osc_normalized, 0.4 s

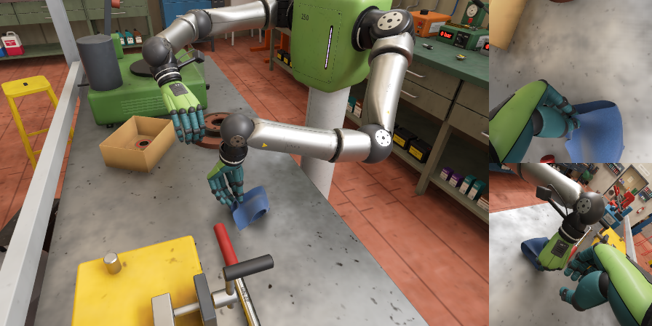R 622 91 177, 0 14 -99, 3 99 14, 19, tips 15 30 124, 21 64 125, 4 64 125, -12 64 122, -28 66 110. L 578 213 29, -4 37 -93, -10 92 37, 0, tips 16 -39 126, 21 -53 126, 4 -50 125, -12 -47 122, -28 -49 109. Camera 915 716 581, -47 -66 -59, -81 59 -1

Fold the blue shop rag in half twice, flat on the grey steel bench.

[0.000, 0.000, 0.000, 0.000, 0.000, 0.000, 0.60, 0.000, 0.000, 0.000, 0.000, 0.000, 0.000, 0.000, 0.000, 0.000, 0.000, 0.000, 0.000, 0.000, 0.000, 0.000, -0.015, -0.003, 0.028, -0.024, -0.006, 0.105, 1.00, 0.000, 0.000, 0.000, 0.000, 0.000, 0.000, 0.000, 0.000, 0.000, 0.000, 0.000, 0.000, 0.000, 0.000, 0.000]
